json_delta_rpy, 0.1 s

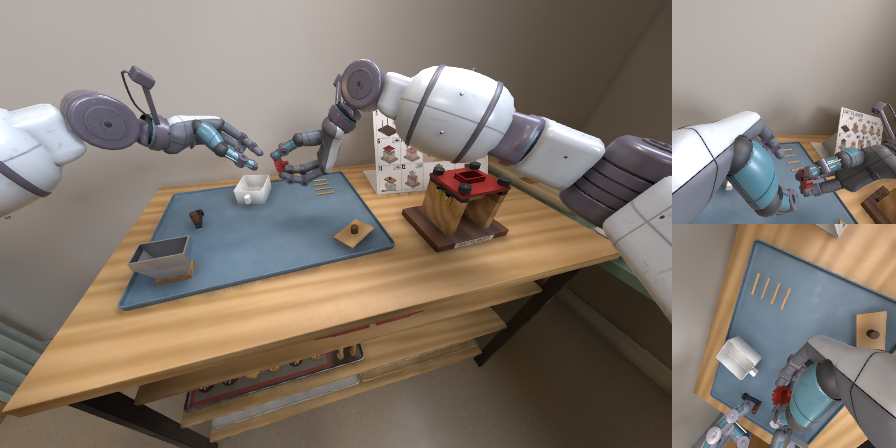R 801 64 172, 0 97 -26, 14 -26 -96, 26, tips 21 32 153, 34 77 155, 9 80 154. L 802 133 195, 0 -80 -60, -100 0 0, 36, tips 21 -19 153, 21 -96 155, 9 -54 93. Camera 263 -9 403, 78 -8 -62, -11 -99 0

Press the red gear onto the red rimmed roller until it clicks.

{"right": {"grip": 0.10}, "left": {"position": {"x": -1.0, "y": 1.1, "z": 0.7}}}
